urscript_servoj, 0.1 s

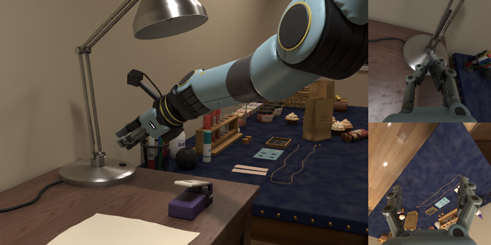R joints 29 0 86 0 -115 0, 515 -241 250, 0 0 -100, 0 100 0, 104. L joints 5 14 69 -35 -29 -100, 541 455 94, 73 43 -53, 64 -72 29, 0. Torso joints 705. Camera -419 704 345, 91 -36 -21, -37 -93 2
servoj([0.5121, -0.0011, 1.4943, -0.0018, -2.0052, -0.0003]) # right
rq_move(0) # right
servoj([0.0843, 0.2388, 1.2088, -0.6183, -0.5027, -1.7457]) # left
rq_move(255) # left
set_torso([0.705])

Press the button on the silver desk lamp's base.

servoj([0.5125, -0.0010, 1.4933, -0.0013, -2.0055, -0.0001]) # right
servoj([0.2359, 0.2106, 0.9751, -0.7352, -0.4251, -1.6590]) # left
rq_move(254) # left
